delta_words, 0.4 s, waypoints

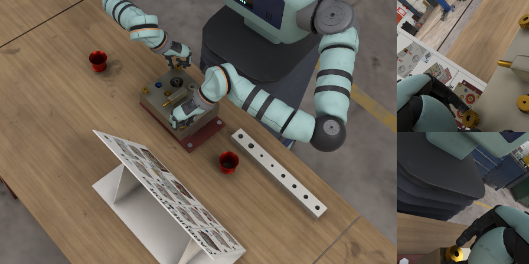R 16 1217 938, 0 100 0, 100 0 5, 14, tips 13 20 105, 13 57 105, 6 37 63. L 30 1222 736, 0 100 0, 91 0 42, 13, tips 12 -21 104, 13 -58 105, 5 -36 62. Base. Camera 2143, 5 86 50, 100 -6 0

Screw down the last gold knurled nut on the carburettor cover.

R left 1 close 12t488509500i512491500m500500500 L right 0 close 1t500500500i500500500m500500500 B500500500
